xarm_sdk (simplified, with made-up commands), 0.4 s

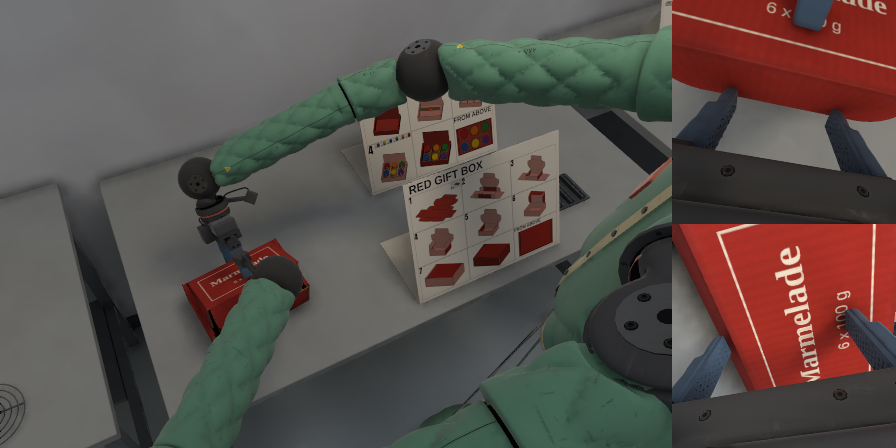R 749 172 100, -54 19 -82, -77 27 57, 110. L 629 214 113, 32 -11 -94, -33 -94 0, 84. Base. Camera 227 562 1076, 34 -50 -80, -80 -60 4
right.set_servo_cartesian([749.4, 172.0, 100.4, 145.1, -0.2, -109.2])
right.set_gripper_position(850)
left.set_servo_cartesian([629.4, 214.0, 112.9, 179.9, -20.1, -19.1])
left.set_gripper_position(652)
base.move(0.0, 0.0, 0.0)

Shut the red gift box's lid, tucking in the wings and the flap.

right.set_servo_cartesian([749.2, 172.2, 99.6, 145.2, -0.2, -109.2])
left.set_servo_cartesian([640.5, 210.7, 111.0, 180.0, -20.3, -19.1])
base.move(0.1, 0.0, 0.0)
